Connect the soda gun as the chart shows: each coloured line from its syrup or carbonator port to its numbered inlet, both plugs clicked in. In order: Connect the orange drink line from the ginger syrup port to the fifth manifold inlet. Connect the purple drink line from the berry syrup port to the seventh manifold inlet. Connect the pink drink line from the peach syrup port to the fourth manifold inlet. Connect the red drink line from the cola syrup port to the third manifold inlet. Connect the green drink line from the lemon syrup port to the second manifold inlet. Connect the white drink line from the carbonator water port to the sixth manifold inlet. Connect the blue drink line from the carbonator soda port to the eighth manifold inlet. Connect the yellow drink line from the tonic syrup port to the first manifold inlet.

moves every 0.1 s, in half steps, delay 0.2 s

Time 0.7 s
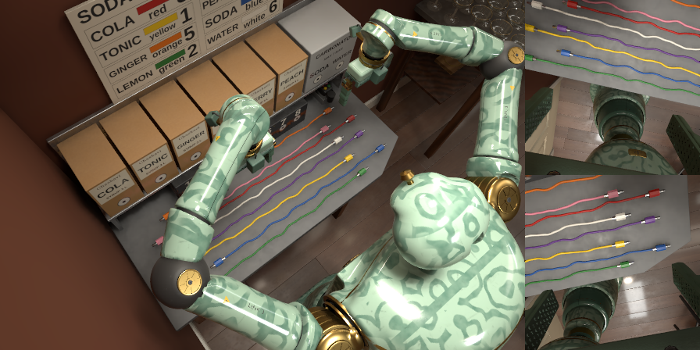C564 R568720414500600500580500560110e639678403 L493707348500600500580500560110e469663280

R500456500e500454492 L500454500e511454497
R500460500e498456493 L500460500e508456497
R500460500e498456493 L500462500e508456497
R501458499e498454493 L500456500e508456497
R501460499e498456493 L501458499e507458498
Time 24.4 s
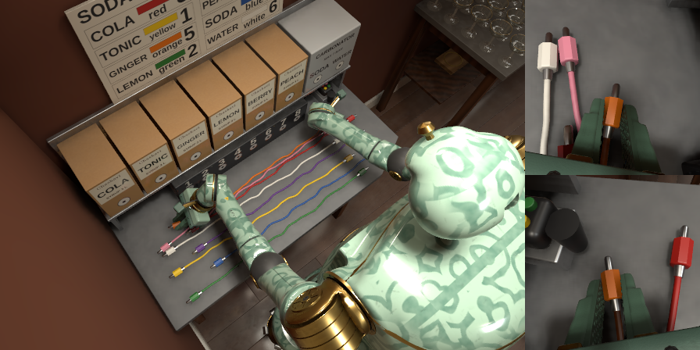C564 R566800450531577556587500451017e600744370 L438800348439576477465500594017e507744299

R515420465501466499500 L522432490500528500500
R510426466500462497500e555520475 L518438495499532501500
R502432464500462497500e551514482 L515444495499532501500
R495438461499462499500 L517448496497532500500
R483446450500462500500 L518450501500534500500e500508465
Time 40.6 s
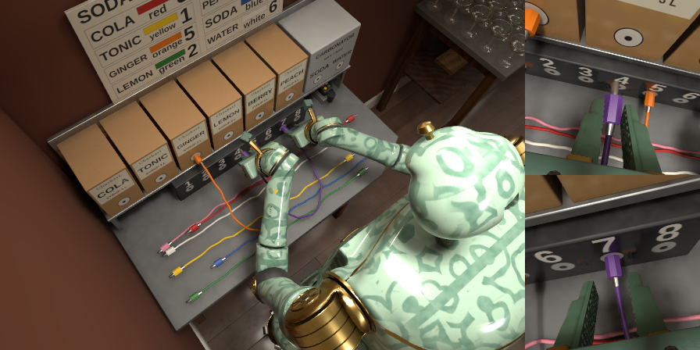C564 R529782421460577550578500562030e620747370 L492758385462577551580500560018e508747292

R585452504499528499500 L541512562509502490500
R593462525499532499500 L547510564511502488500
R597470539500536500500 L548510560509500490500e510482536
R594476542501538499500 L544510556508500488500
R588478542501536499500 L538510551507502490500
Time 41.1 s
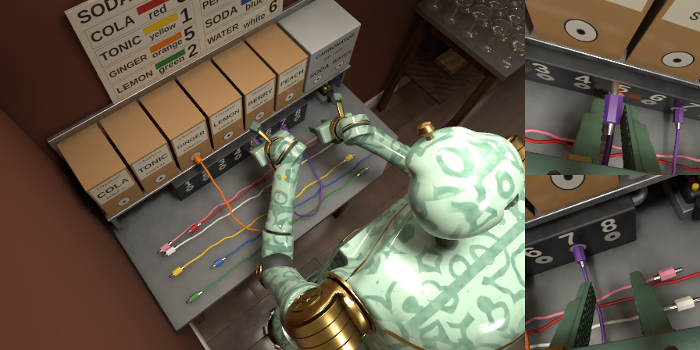C564 R549767419469577556588500548035e629750364 L502761399467576556580490560018e511744301

R570480536500528500500e510500495 L532508542508502491500
R549486526499520499500e506498500 L526504534507500493500
R528492514501512499500e500498500 L515502519
L506500505
hold
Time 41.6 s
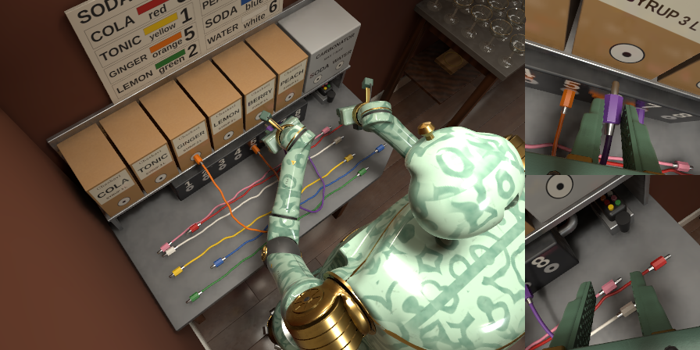C564 R569762428485577562597501523035e634750361 L511763411474575560578480559018e514740309

hold
R500498500 L489494506500504500500
L478490515500508500500
L475492518
L477494520501504499500
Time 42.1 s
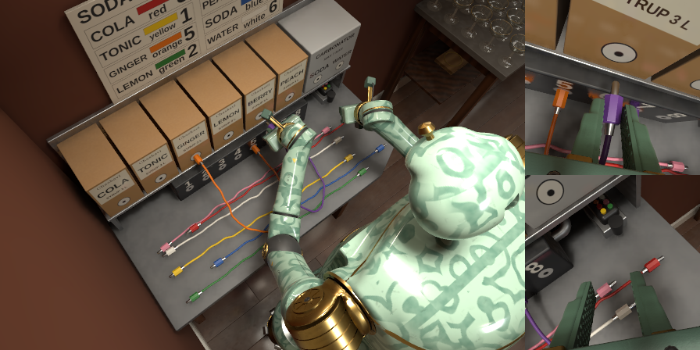C564 R570761429487577563598500521035e634750361 L511763413475575561579480558018e514739310

L483496519
L487496518
L487496518
L485498519
L484498521501500501500
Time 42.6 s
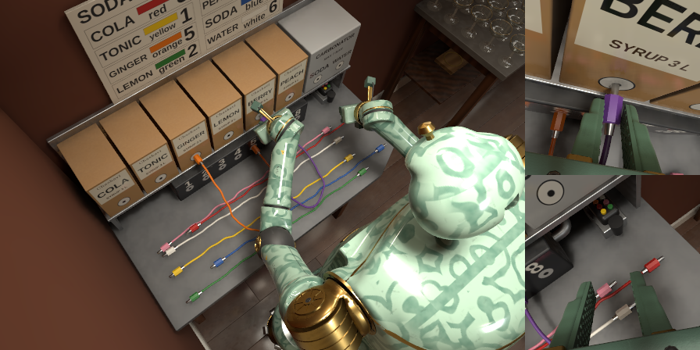C564 R570761429487577563598500521035e634750361 L506762418477575562581479555018e510735313

L484498521
L487498518
hold
L496496504
L503496497
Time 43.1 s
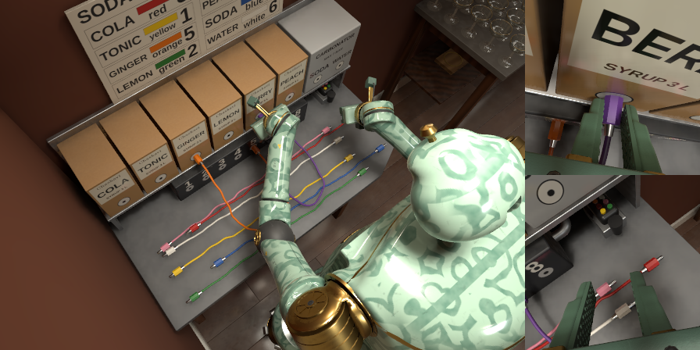C564 R571761428487576563598500521035e634750361 L504762421478576561581479555018e509732316

L504496496
L504496496
hold
hold
L499496501
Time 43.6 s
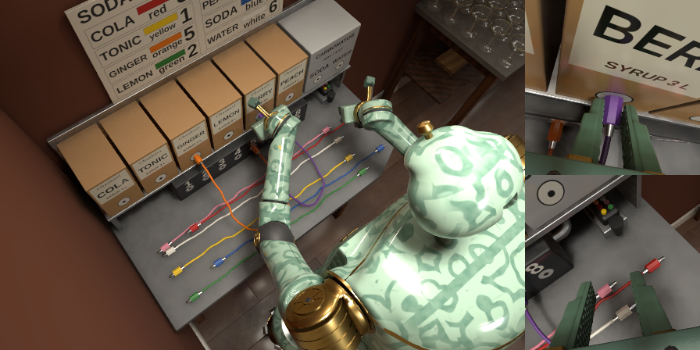C564 R570761429487577563598500521035e634750361 L504762420477575562581479555018e510733315

L495496506500500500514
L493496507500500500512
hold
hold
L500498497
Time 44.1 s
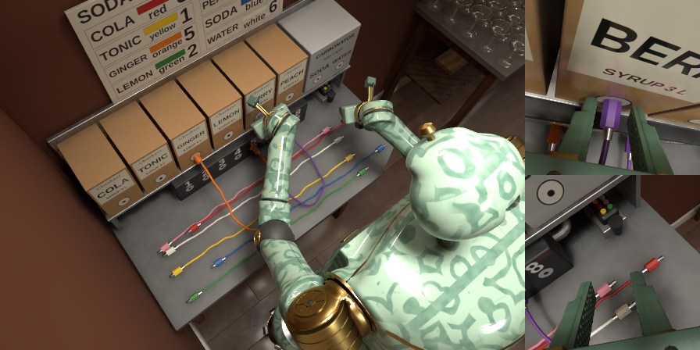C564 R570761429487577563598500521035e634750361 L503762421477575562581479555030e509732316

L505484486
L513468468e499518480
L524456449e507528471
R499500499500502500500 L531454433e519534464
R496502499500508500500 L516464417497494503500e525538455
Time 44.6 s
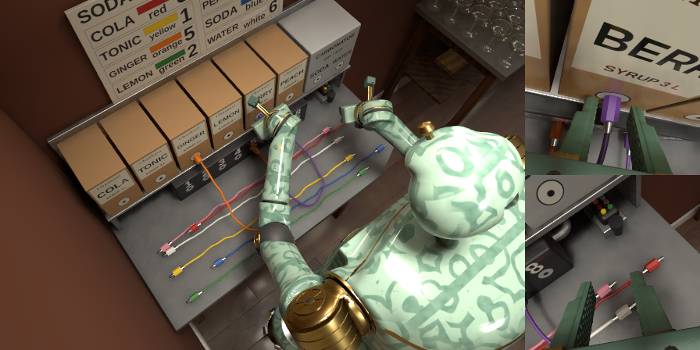C564 R570762429487577563598500521035e634750361 L504758418477575562581479555030e509734314

R490506496500514500500 L490476407495486506500
R483512495500522500500 L461494403493480507500
R476514494500530500503 L438506401492476509500
R474514493500534500500 L427516404491474510500e499528445
R474514493500536500496 L425520410488472511500e493522448
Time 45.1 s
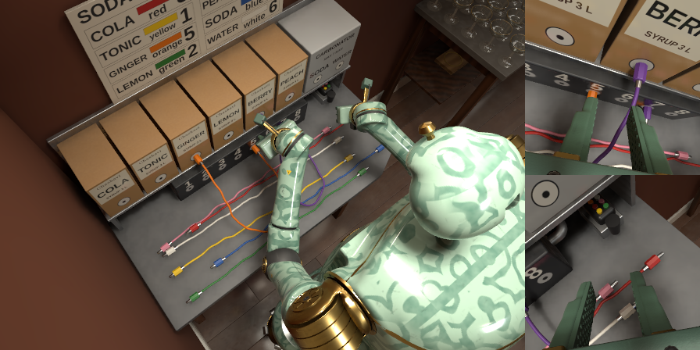C564 R568763429493577564599500511035e628751359 L504750396470575558577483562030e514744301

R475516491500536500500 L425522410489472509500e495520449
R475520491500534500500 L425520410490472508500e496518448
R477524493500534500506 L422520410490470508500e495514452
R478530494500534500500 L419520416492468506500e492510458
R481544497500536500500 L414522419493466505500e490506464
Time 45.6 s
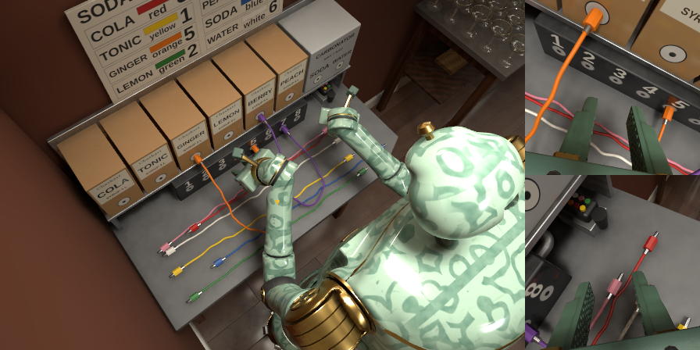C564 R561768427514577562598500478038e609752354 L485755372452576543561494579030e513751287

R484554499500534500500 L413524424496464502500e487504469
R490566505500530500500 L410526427497462500500e483502474
R495570509500524500500 L409528431497460500500e479500478
R498562509500518500500 L410530435499460501500e478496483
R499548504500512500500 L415532439500462500500e478496488
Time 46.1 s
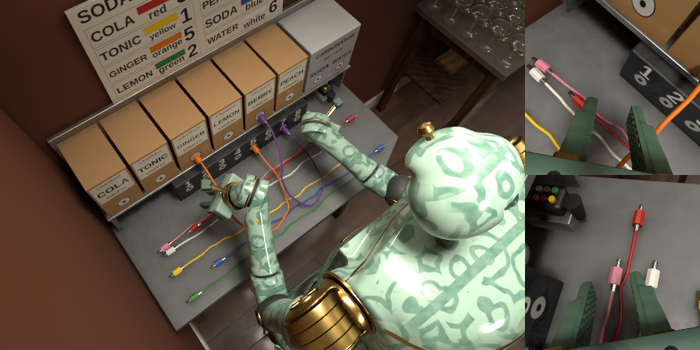C564 R557781427534577555585500448034e596748353 L461761351440577522533500594030e510752277

R499526501500506503500 L424536444500462500500e481496494
R500506500500502503500 L435540452499462501500e485496502
L450550463499462501500e489494512
L463560475500462500500e494494522
L480568487501462501500e499494528
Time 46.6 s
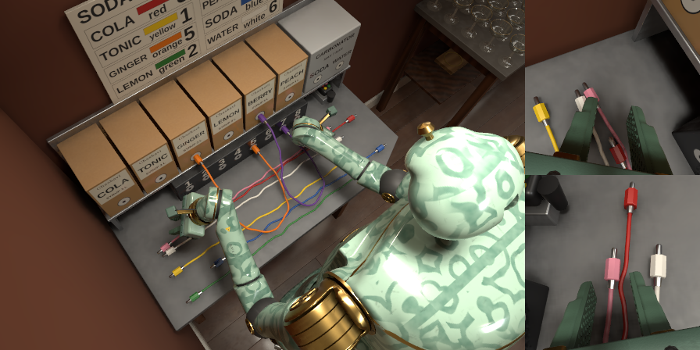C564 R556791428539577551580500439034e593746356 L441770337436577501501500600030e504751275

L493570493501464501500
L500558497500472500500
L501542499500482500500
L501522501500492500500
hold
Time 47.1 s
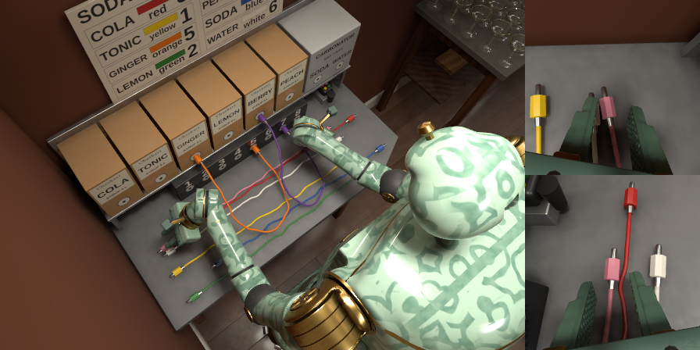C564 R556791428539577551580500439034e593746356 L434789332440577477465500594030e504749282

L501500501500500500500
hold
L500498500
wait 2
L490504493500502500480
L480512490500502500470
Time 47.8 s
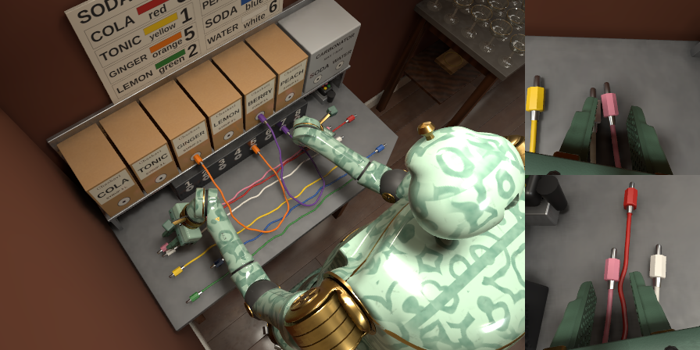C564 R556791428539577551580500439034e593746356 L434791332441576475461500592030e504749284

L478520491
L480522493501502501500
L486522495
L494520497
L493510505
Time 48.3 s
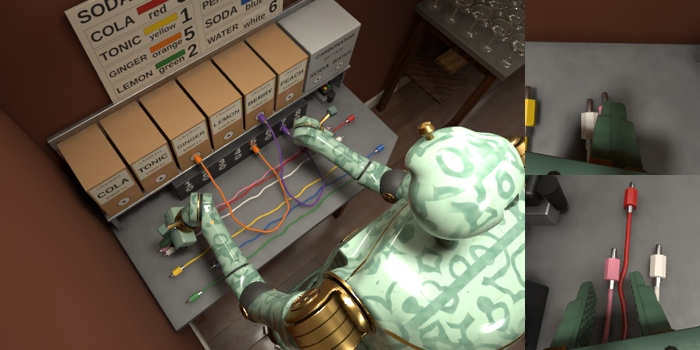C564 R556791428539577551580500439034e593746356 L429795330440576476462500593000e500748282

L491502510
L489502512
L491500510501500499514
L499488507500496500508
L510474507500492500522
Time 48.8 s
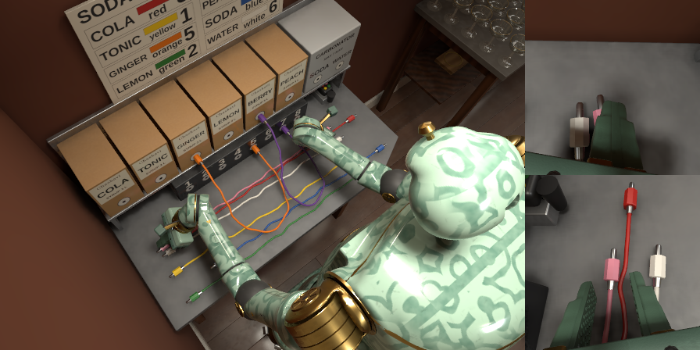C564 R556791428539577551580500439034e593746356 L427798332440576476463500593000e498747284

L520470513500484500500e511496526
L531476517500478500524
L528484517500478500500
L520488513500482500500
L510492507
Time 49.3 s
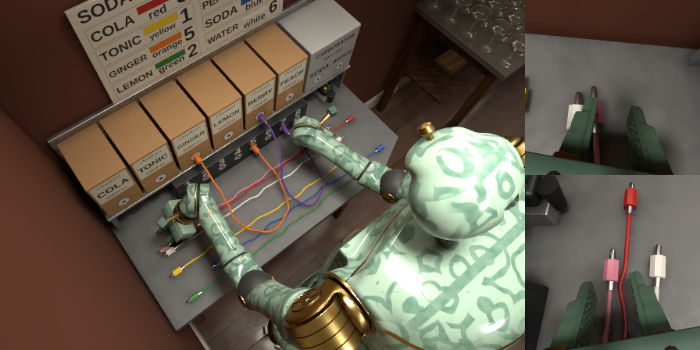C564 R556791428539577551580500439034e593746356 L430793335443577470453500588030e500746290

L504496501
hold
hold
L497498492500506500490
L492496482500514500477
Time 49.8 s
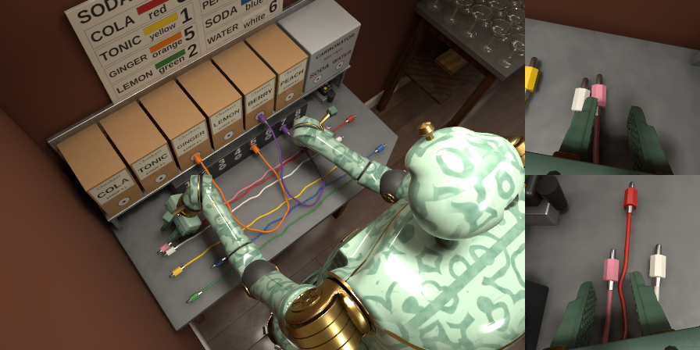C564 R556791428539577551580500439034e593746356 L433791336446577466446500584030e502745295

L487496475500520500500
L486502474500524500495
L488516478500518500500
L492530485500510500500
L495532493
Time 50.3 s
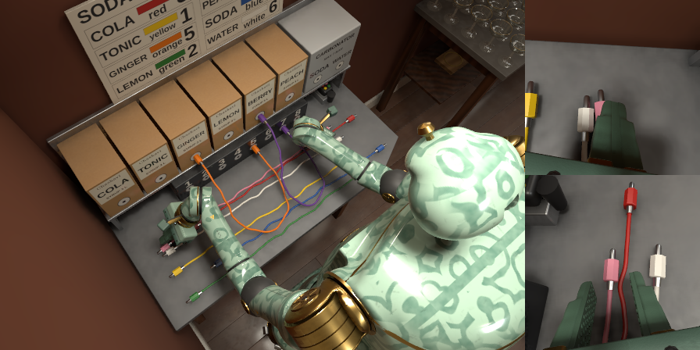C564 R556791428539577551580500439034e593746356 L430791332442577473458500591000e501748286

L494528497
L493516502500500500500
L492504509
L491502510
L491500510500500500514
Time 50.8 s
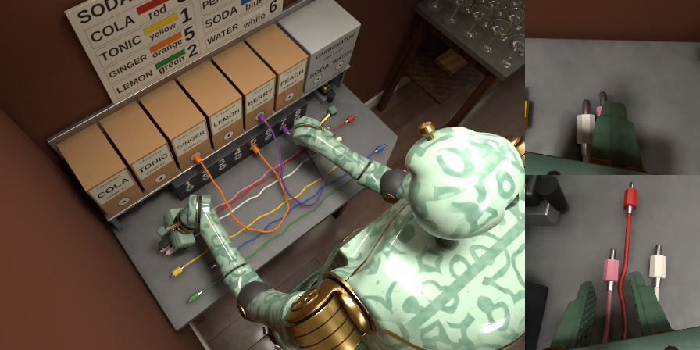C564 R556791428539577551580500439034e593746356 L428798331440576476462500593000e499748283

L498488509500498500507
L506476505500496500512e500498508
L519472512500490500500e509496519
L529478518500482500524e519494536
L531482520500482500500
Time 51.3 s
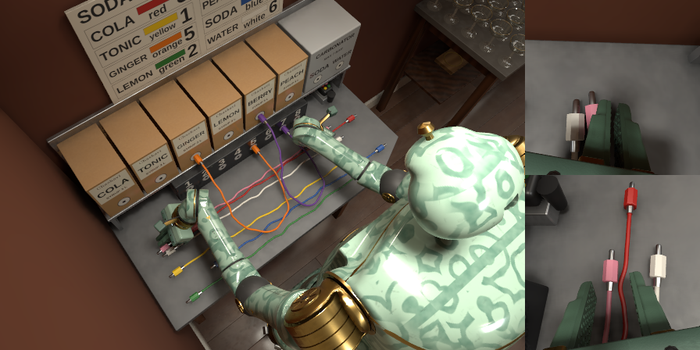C564 R556791428539577551580500439034e593746356 L428795333441576474460500592020e498747286

L525488512500488500500
L514492505500494500500
hold
L500500500
hold
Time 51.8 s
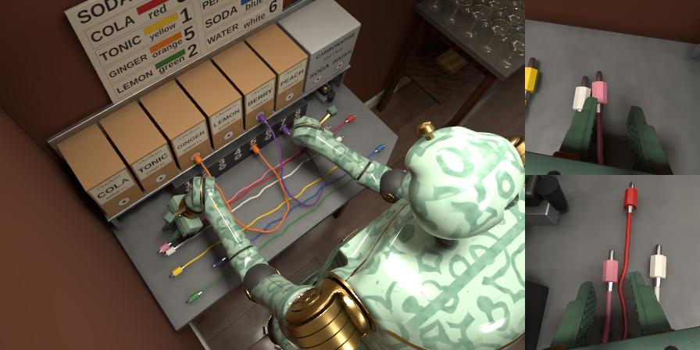C564 R556791428539577551580500439034e593746356 L434791337444577468450500587030e503746293

L499498499500500500489
L494496489500506500500
L488496478500512500478
L482500470500516500500
L477506466499518501500
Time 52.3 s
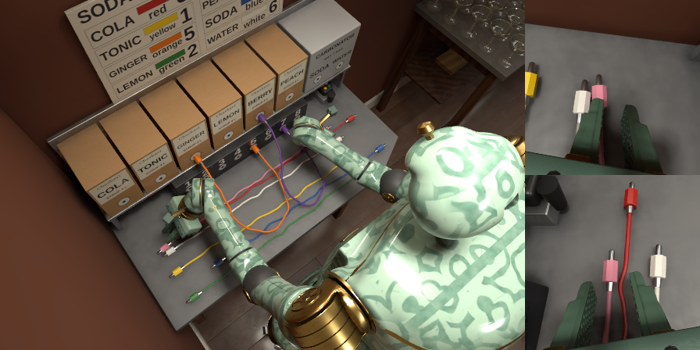C564 R556791428539577551580500439034e593746356 L433791335443577470453500588004e502746292

L482518475500512500500
L491528489500506500500
L496530496
L496524499
L493512502
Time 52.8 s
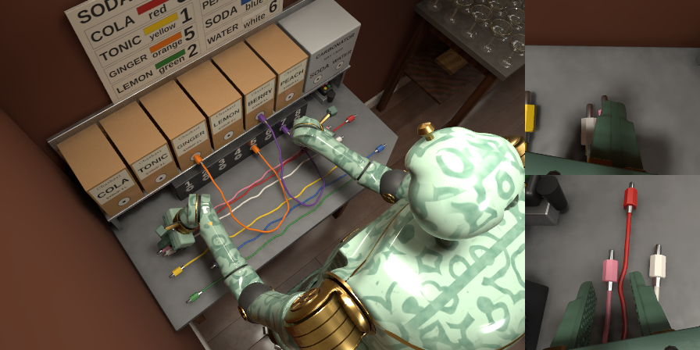C564 R556791428539577551580500439034e593746356 L429796329440576475462500593000e500748282

L492504506
L490504508
L492500509500500500514
L499486507500500500510e494496503
L510472507500500500524
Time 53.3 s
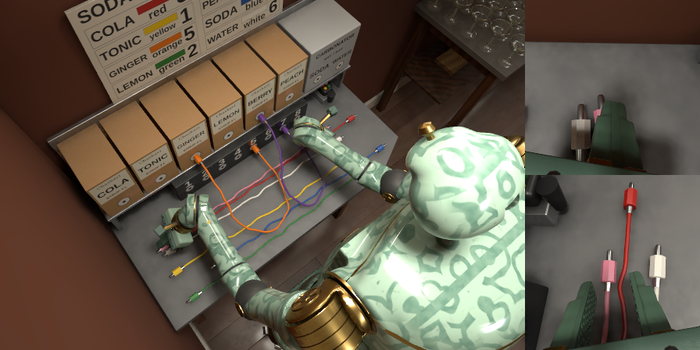C564 R556791428539577551580500439034e593746356 L427798331440576475462500593000e498747284

L520468510
L527476511
L519486509
hold
L500498500
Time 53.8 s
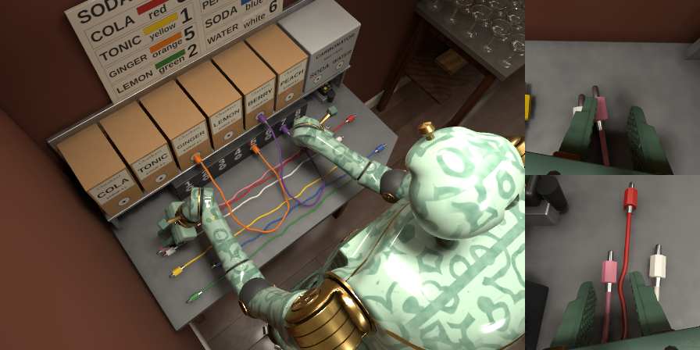C564 R556791428539577551580500439034e593746356 L431792334440576476462500593030e500748285

hold
hold
hold
L496498486500500500476
L493498472501500499470
L490512475
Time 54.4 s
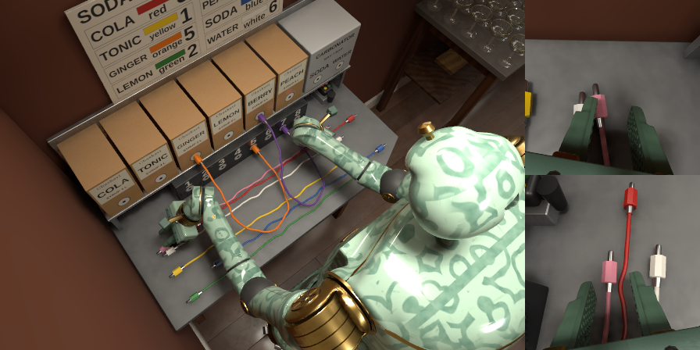C564 R556791428539577551580500439034e593746356 L431792334440576475462500593030e501748285

L491528486500498500500
L494532495
L494526497
L493514502
L492504506
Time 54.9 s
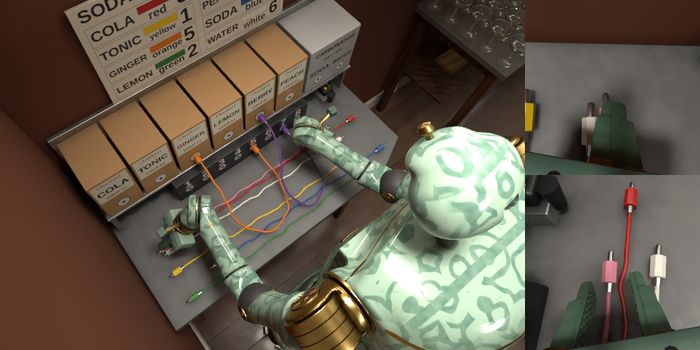C564 R556791428539577551580500439034e593746356 L429797329441576475461500592000e500748282

L492502509
L492500509500500500514
L500486508500500500510
L512472505500500500521e504502498
L522468509
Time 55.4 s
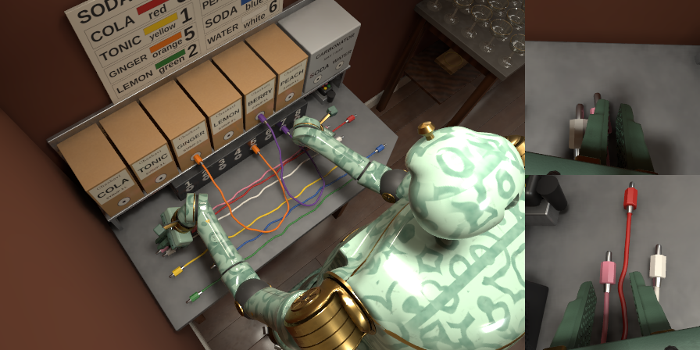C564 R556791428539577551580500439034e593746356 L427797331440576475461500592014e498747284

L527476511
L519486509
L506494503
hold
hold
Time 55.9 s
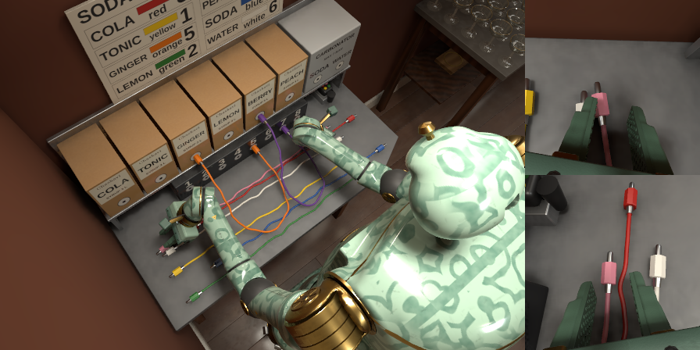C564 R556791428539577551580500439034e593746356 L431792333440576475461500592031e501748285

hold
hold
L494504489500502500479
L489510479500502500470
L488518478
L489526482
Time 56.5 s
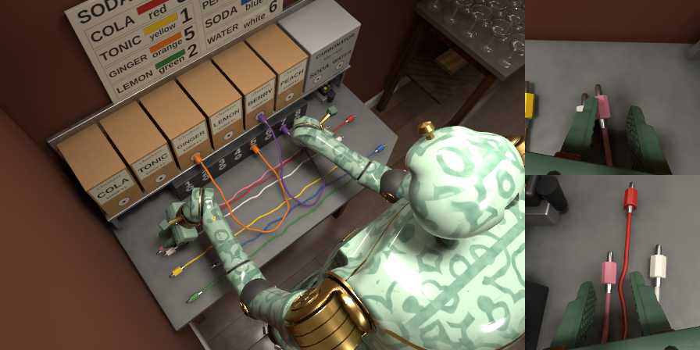C564 R556791428539577551580500439034e593746356 L431792333440576475462500592029e501748284

L491524489
L493520496
L492510503
L492504506
L490504508
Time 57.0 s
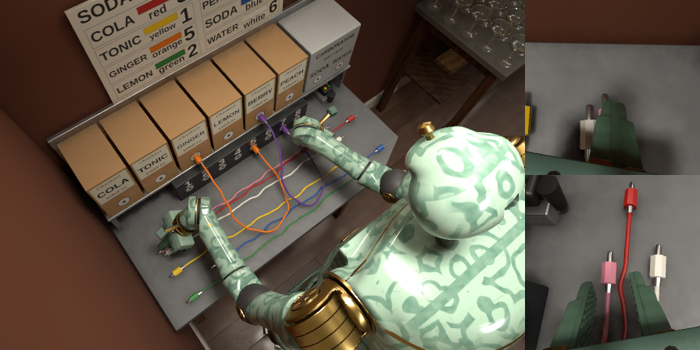C564 R556791428539577551580500439034e593746356 L428798329440576476462500593000e499748282

L492500509500500497514
L497490506500500497507
L507478501500504500512
L520472505501510501500
L530476508500516500528
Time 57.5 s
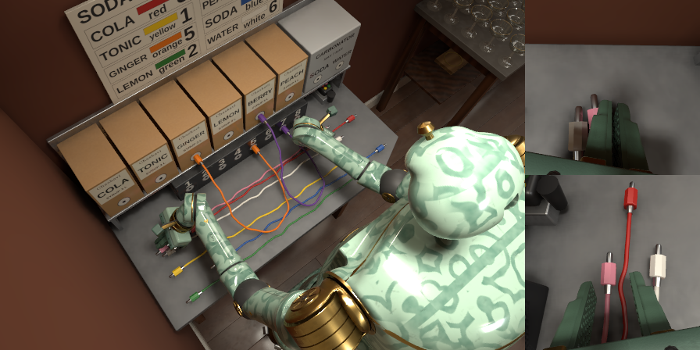C564 R556791428539577551580500439034e593746356 L426797331441577475462501593004e497747284

L527482511500514500500e510508482
L520488510499510501500
L510494504499506501500
hold
hold
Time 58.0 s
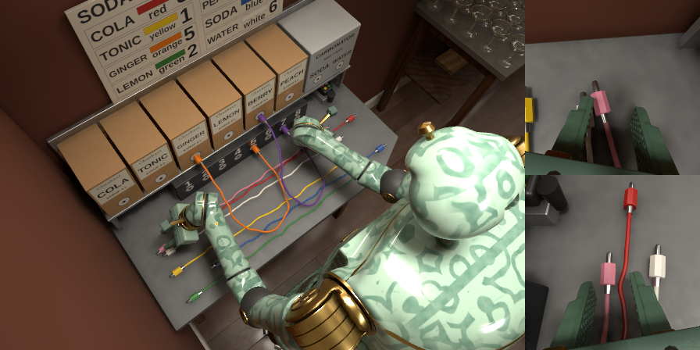C564 R556791428539577551580500439034e593746356 L432792333438576482473500596037e501749280

hold
L494502495500494500483
L488508486500488500463
L484514482500484500500
L481520480500482500500
L484526485501488499500
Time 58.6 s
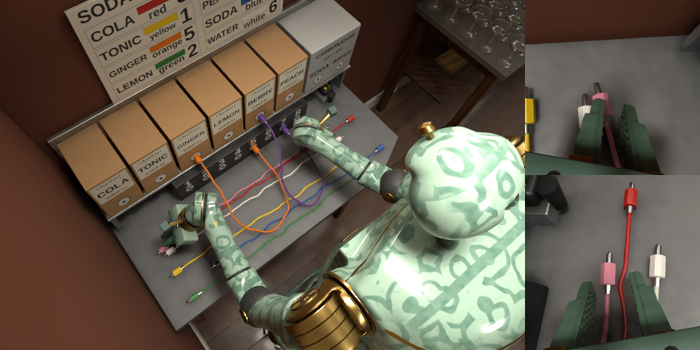C564 R556791428539577551580500439034e593746356 L431792332439576480469500595001e501749280

L490526493
L492516500
L492504506
L490504508
L490502508500500500514
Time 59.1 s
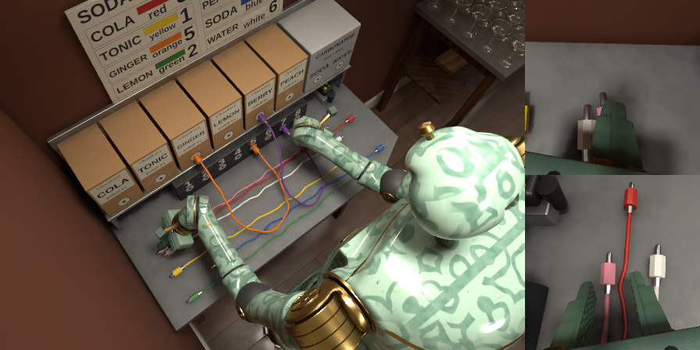C564 R556791428539577551580500439034e593746356 L427798330441577475461500592000e498747283

L499490504500502500507
L507480501500504500510
L519474506500510500500
L530476508500516500515e514512478
L530482508500514500500e512510478
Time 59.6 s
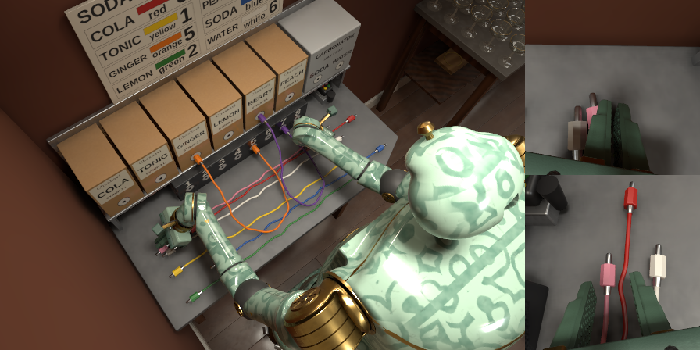C564 R556791428539577551580500439034e593746356 L426796331441577476463500593019e498747284

L520488505500510500500
L510494504500506500500
hold
hold
hold
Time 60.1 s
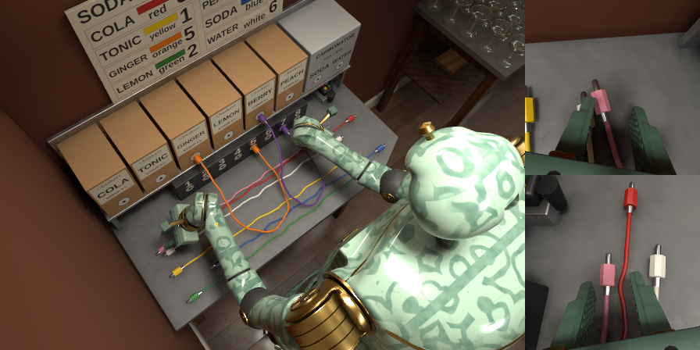C564 R556791428539577551580500439034e593746356 L432792333438577483473500596034e501749279

L494500492500494500485
L486504482500488500466
L482512478499484501500
L479520478499484501500
L485526484500488500500
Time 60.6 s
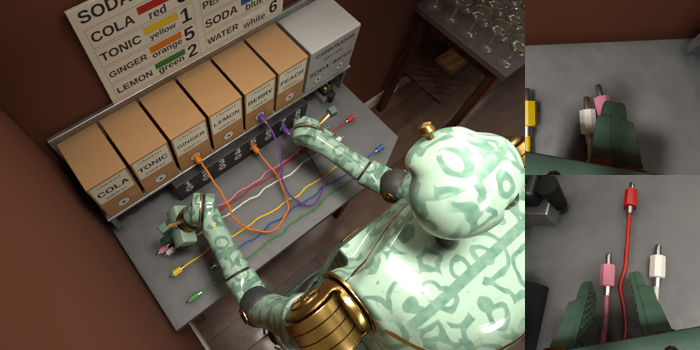C564 R556791428539577551580500439034e593746356 L430792331439577479467500595000e501749280

L490524491
L492514500
L493504507
L492502509
L493498510500500500514
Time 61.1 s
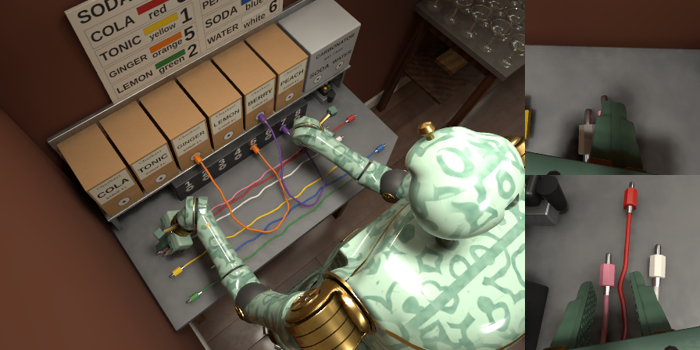C564 R556791428539577551580500439034e593746356 L427798329441576474461500592000e498748282

L503484508500500500510
L512470508500502500530
L523468510
L527476511
L519488509
